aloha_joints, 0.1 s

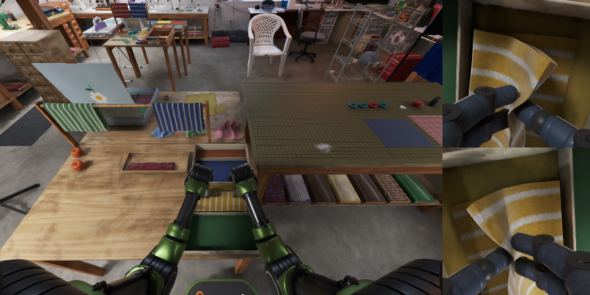R joints -19 8 97 -12 -76 -157, 527 -81 77, -15 1 -99, -99 7 15, 0, tips 0 -12 144, 12 4 146, -12 5 146. L joints -20 8 97 -13 -76 -157, 526 78 76, -14 -1 -99, 99 6 -14, 0, tips 0 7 144, 12 -7 146, -12 -8 145. Torso joints 677. Base. Head 0 48. Camera 112 0 881, 67 0 -74, 0 -100 0
[-0.344, 0.143, 1.699, -0.218, -1.327, -2.737, 0.00, 0.000, 0.007, 0.144, 0.012, -0.007, 0.146, -0.012, -0.008, 0.145, -0.335, 0.146, 1.697, -0.212, -1.333, -2.741, 0.00, 0.000, -0.012, 0.144, 0.012, 0.004, 0.146, -0.012, 0.005, 0.146, 0.677, 0.000, 0.000, 0.000, -0.001, 0.837]

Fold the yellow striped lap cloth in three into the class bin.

[-0.318, 0.222, 1.548, -0.191, -1.303, -2.753, 0.00, 0.000, 0.005, 0.143, 0.012, -0.005, 0.145, -0.012, -0.007, 0.145, -0.313, 0.219, 1.551, -0.190, -1.299, -2.753, 0.00, 0.000, -0.009, 0.143, 0.012, 0.001, 0.145, -0.012, 0.002, 0.144, 0.677, 0.000, 0.000, 0.000, -0.004, 0.837]
